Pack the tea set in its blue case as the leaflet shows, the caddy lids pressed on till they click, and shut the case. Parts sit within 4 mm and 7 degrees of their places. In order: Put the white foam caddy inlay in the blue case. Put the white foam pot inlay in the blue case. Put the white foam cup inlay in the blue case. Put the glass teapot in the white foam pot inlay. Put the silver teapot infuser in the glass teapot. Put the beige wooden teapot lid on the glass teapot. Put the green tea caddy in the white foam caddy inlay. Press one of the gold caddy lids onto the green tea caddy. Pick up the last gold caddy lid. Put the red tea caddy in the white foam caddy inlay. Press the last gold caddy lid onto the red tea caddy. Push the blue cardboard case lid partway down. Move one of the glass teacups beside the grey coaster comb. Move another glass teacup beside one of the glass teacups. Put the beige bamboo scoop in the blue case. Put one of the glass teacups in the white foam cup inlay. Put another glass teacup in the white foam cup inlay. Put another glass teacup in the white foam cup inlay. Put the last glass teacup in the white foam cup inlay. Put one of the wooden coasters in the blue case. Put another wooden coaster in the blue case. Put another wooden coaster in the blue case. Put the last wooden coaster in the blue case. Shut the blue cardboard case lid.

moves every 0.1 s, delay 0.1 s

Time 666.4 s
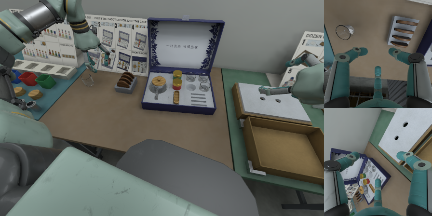C552 R596568324516563576484578439095t500444647i549528647m452528647e639523232 L425589380500600499590500544057t500537647i531482647m469482646e391543320 E522552

L448504519
L448505519
L449509518
L453514516
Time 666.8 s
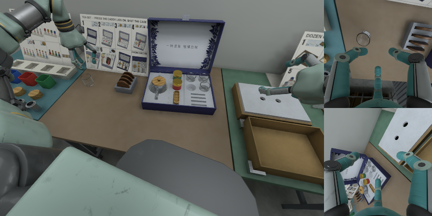C552 R596568324516563576484578439095t500444647i549528647m452528647e639523232 L407591387501600499590500543057t500537647i531482647m469482646e390543319 E522552

L466523511
L479530507
L491529503
L497523500
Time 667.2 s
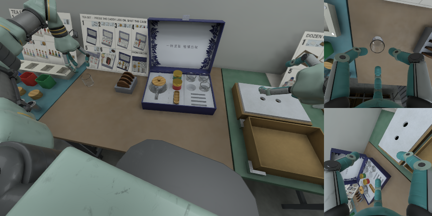C552 R596568323516563576484578439095t500444647i549528647m452528647e639523232 L396600391500600499591500543057t500537647i531482647m469482646e392545321 E522552

L500513499
hold
hold
hold
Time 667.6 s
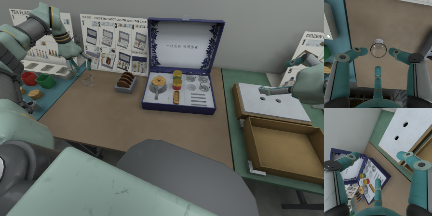C552 R596568323516563576484578439095t500444647i549528647m452528647e639523232 L395605392500600499590500543057t500537647i531482647m469482646e392548321 E522552

hold
hold
hold
L502498498
L503498498
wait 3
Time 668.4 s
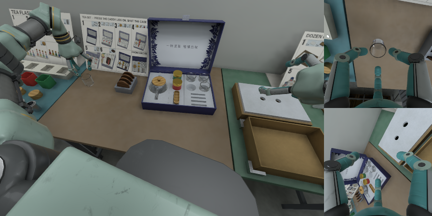C552 R596568323516563576484578439095t500444647i549528647m452528647e639523232 L396605392500600499590500543057t500537647i531482647m469482646e392548321 E522552

L501501498t500501500i501499500m498499501
L501505498t500505500i504497500m495497501
L501511498501500501500i504497500
L501514498m497498500
L500517498
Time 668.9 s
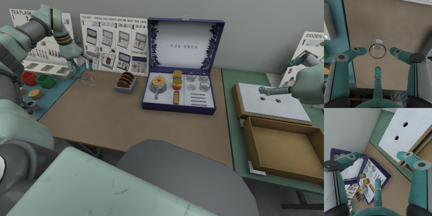C552 R596568323516563576484578439095t500444647i549528647m452528647e639523232 L396607392500600500590500543064t500540647i534480647m465480647e392549321 E522552

L500517498
L500516498
L501514498
L501510498
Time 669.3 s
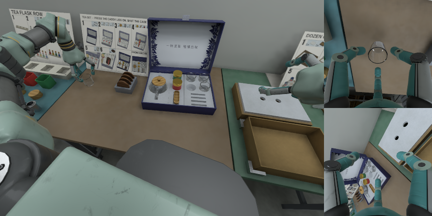C552 R596568323516563576484578439095t500444647i549528647m452528647e639523232 L396613391499600500590501543067t500541647i535479647m464479647e391551321 E522552

L501507498
hold
hold
L500499498
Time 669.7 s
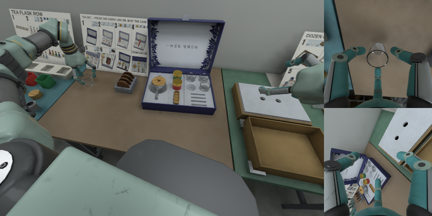C552 R596568323516563576484578439095t500444647i549528647m452528647e639523232 L396617391499600500591501543067t500541647i535479647m464479647e391553321 E522552

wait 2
L501498499
Lt500495500i496503500m505503500
hold
Lt500495500i495503500m505503500
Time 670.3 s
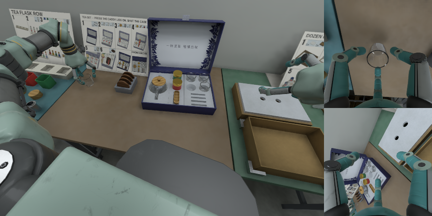C552 R596568323516563576484578439095t500444647i549528647m452528647e639523232 L396617391499600500590501543062t500539647i534480647m466480647e391553321 E522552

Lt500495500i495503500m505503500
Lt500495500i495503500m505503500
Lt500495500i495503500m505503500
Lt500495500i495503500m505503500
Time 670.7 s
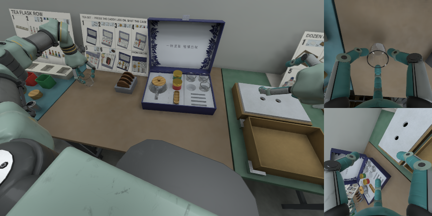C552 R596568323516563576484578439095t500444647i549528647m452528647e639523232 L396617391499600500590501543049t500533647i528484647m472484647e391553321 E522552

Lt500499499i498501499m502501499
Lt500496499i494503498m506504498
Lt500492497i490506496m510506496
Lt500490497i488507495m512507495
hold
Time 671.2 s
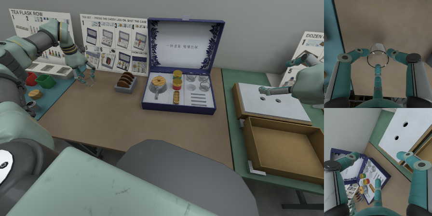C552 R596568323516563576484578439095t500444647i549528647m452528647e639523232 L396617391499600500590501543046t500532647i527485647m474485647e391553321 E522552

hold
Lm511506496
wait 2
L500487499
L501474499
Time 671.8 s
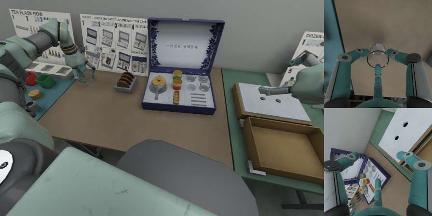C552 R596568323516563576484578439095t500444647i549528647m452528647e639523232 L396617391499600500590501543045t500531646i527485646m474485646e391553321 E522552

L501459498
L502449497
L506445495
L514446492
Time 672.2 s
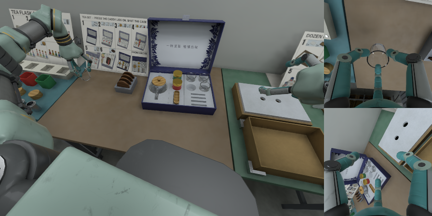C552 R596568323516563576484578439095t500444647i549528647m452528647e639523232 L396604391499600500590500543045t500531646i527485646m474485646e391549320 E522552

L527457486
L539469481
L547479477
L551483475
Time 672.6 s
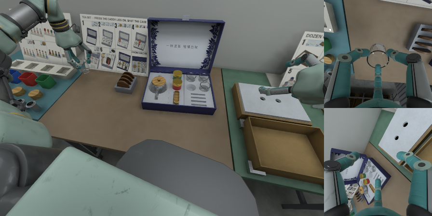C552 R596568323516563576484578439095t500444647i549528647m452528647e639523232 L405591387499600501590501543045t500531646i527485646m474485646e390543319 E522552

L552485474
L553486475
L553489476
L554492479
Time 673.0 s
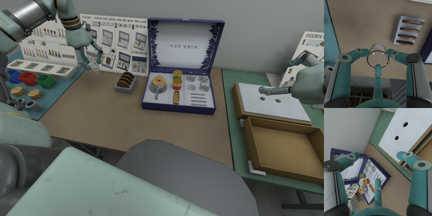C552 R596568324516563576484578439095t500444647i549528647m452528647e639523232 L423586379499600501590501543045t500531646i527485646m474485646e389542318 E522552

L555496480
L555498481
L556498481i489507496m512505496
L555499481
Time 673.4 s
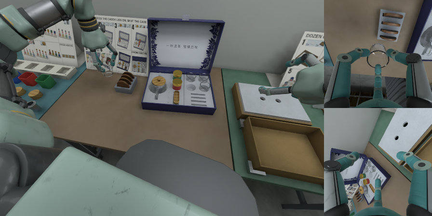C552 R596568324516563576484578439095t500444647i549528647m452528647e639523232 L441585373499600500590501543045t500531646i527485646m474485646e393541322 E522552

L555498480
L555498480
L555497481
L556497481
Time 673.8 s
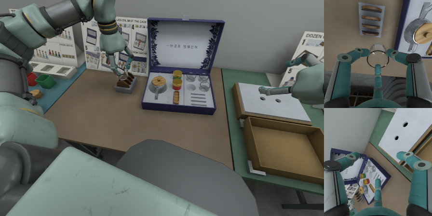C552 R596568323516563576484578439095t500444647i549528647m452528647e639523232 L459585366499600500590501543045t500531646i527485646m474485646e401541328 E522552

L555498481
L555499481
L555499481
L555499481
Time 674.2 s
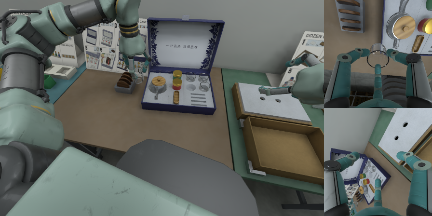C552 R596568323516563576484578439095t500444647i549528647m452528647e638523232 L478585360499600500590501543045t500531646i527485646m474485646e412541335 E522552

L555499482
L556499483
L556498488
L556498494
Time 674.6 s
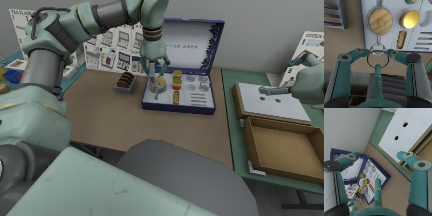C552 R596568323516563576484578439095t500444647i549528647m452528647e638523232 L497585355499600500590501543045t500531646i527485646m474485646e428541341 E522552

L556498501
L555499507
L556499510e558501503
L555499512
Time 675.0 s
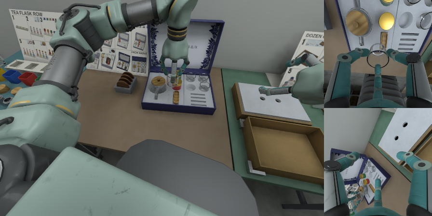C552 R596568323516563576484578439095t500444647i549528647m452528647e638523232 L516585355499600500590501543045t500531646i527485646m474485646e446539344 E522552

L553503516
L548508522
L539519528
L528528531
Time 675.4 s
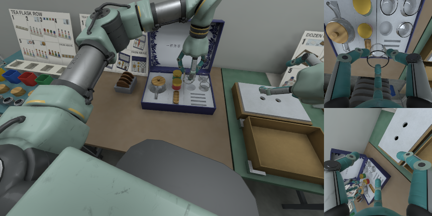C552 R596568323516563576484578439095t500444647i549528647m452528647e638523232 L533586361499600500590501543045t500531646i527485646m474485646e465539343 E522552

L517535527
L508537521
L503533513
L500525508
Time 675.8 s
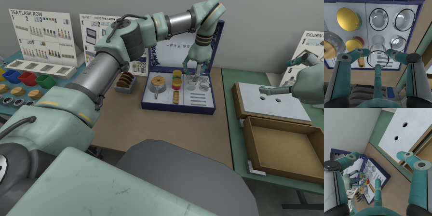C552 R596568323516563576484578439095t500444647i549528647m452528647e638523232 L540598370499600500590501543045t500531646i527485646m475485646e476545342 E522552

L499514504
hold
hold
hold
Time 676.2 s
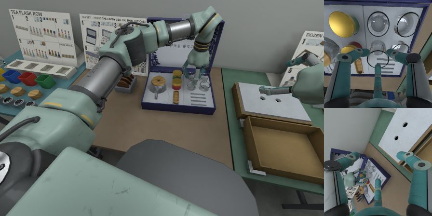C552 R596568323516563576484578439095t500444647i549528647m452528647e638523232 L540603372499600500590501543045t500531646i527485646m475485646e477549342 E522552

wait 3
L497499499
L496499499
hold
hold
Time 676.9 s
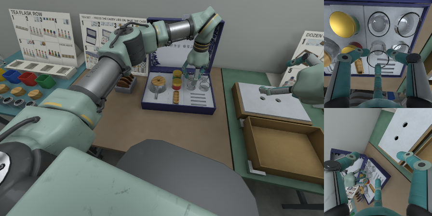C552 R596568323516563576484578439095t500444647i549528647m452528647e638523232 L540603372499600500590501543045t500531646i527485646m475485646e476549342 E522552

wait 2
L499500500
L500502500
L500505500
L499506500
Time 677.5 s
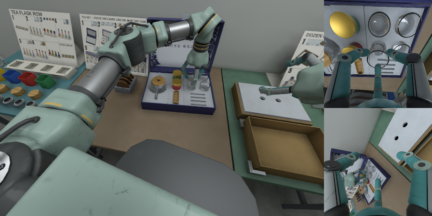C552 R596568323516563576484578439095t500444647i549528647m452528647e638523232 L540604372499600500590501543045t500531646i527485646m475485646e476549342 E522552

L499506499
L498506499
L498506499
L498506499
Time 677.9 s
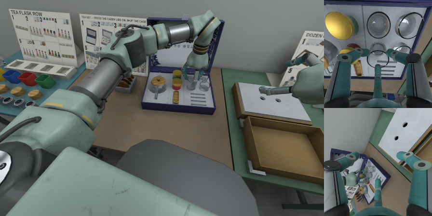C552 R596568323516563576484578439095t500444647i549528647m452528647e638523232 L540606372499600500591501543045t500531646i527485646m475485646e476551342 E522552

L499506499
L499506499
L499506499
L498506499
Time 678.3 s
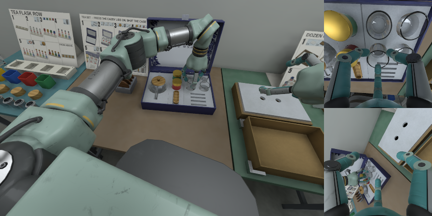C552 R596568323516563576484578439095t500444647i549528647m452528647e638523232 L540609372499600500590501543045t500531646i527485646m475485646e476552342 E522552

L498506499t500490497i490507497m510505497
L498505499
L498505499
L499504499
